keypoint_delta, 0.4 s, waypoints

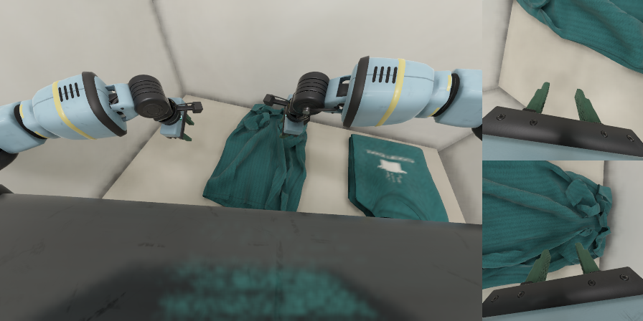R 151 422 402, -4 92 38, 13 -38 92, 49. L -185 426 393, 12 92 36, -9 37 -92, 50. Base. Camera 1372, 0 85 53, 100 0 0

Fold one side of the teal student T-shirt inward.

R500500500 L500500500 B490505432
